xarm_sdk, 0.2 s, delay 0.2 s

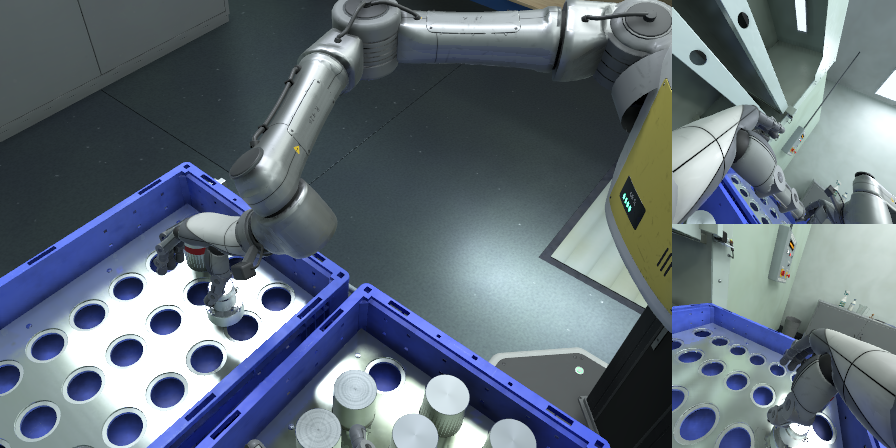R 752 -50 161, 38 10 -92, 73 -65 23, 67, tips 12 9 134, 25 92 136, 6 92 136, -11 93 132. L 588 269 310, 34 -94 3, -85 -32 -42, 104, tips 9 10 133, 25 -112 135, 7 -113 135, -11 -113 131. Camera 591 510 883, -6 -67 -74, -100 8 1
right.set_servo_cartesian([752.0, -50.4, 160.9, 166.1, -18.6, 52.8])
right.set_gripper_position(546)
right.move_thumb(11.8, 9.4, 134.1)
right.move_index(24.8, 92.1, 135.6)
right.move_middle(6.4, 92.3, 135.5)
right.move_ring(-11.2, 92.7, 131.6)
left.set_servo_cartesian([587.5, 269.3, 310.0, -86.6, -64.9, -163.0])
left.set_gripper_position(850)
left.move_thumb(8.8, 9.9, 133.1)
left.move_index(24.9, -112.5, 134.8)
left.move_middle(6.5, -112.5, 135.3)
left.move_ring(-11.4, -113.2, 131.3)

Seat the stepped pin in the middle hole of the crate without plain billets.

right.set_servo_cartesian([725.8, -64.7, 161.0, 166.1, -18.5, 52.3])
right.set_gripper_position(549)
right.move_thumb(11.4, 9.2, 134.1)
right.move_index(24.8, 92.4, 135.6)
right.move_middle(6.4, 92.5, 135.6)
right.move_ring(-11.2, 92.9, 131.6)
left.set_servo_cartesian([587.6, 269.2, 310.2, -86.7, -64.8, -162.9])
